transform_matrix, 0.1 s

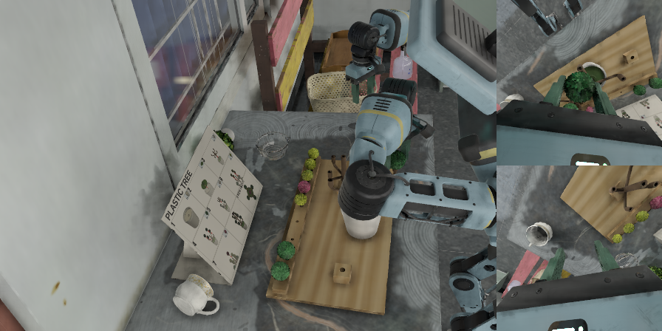R 449 -326 272, 0 0 -100, 61 79 0, 56. L 332 12 291, -1 -1 -100, 71 71 -1, 50. Base. Camera 315 1057 1164, 30 -71 -63, -95 -27 -14
right matrix: -0.792 0.611 0.002 0.449 0.611 0.792 0.003 -0.326 0.000 0.004 -1.000 0.272; gripper: 0.056
left matrix: -0.705 0.709 -0.011 0.332 0.709 0.705 -0.009 0.012 0.001 -0.014 -1.000 0.291; gripper: 0.050
base: 0.000 0.000 0.000

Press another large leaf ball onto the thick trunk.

left matrix: -0.705 0.709 -0.011 0.332 0.709 0.705 -0.009 0.011 0.001 -0.014 -1.000 0.290; gripper: 0.039
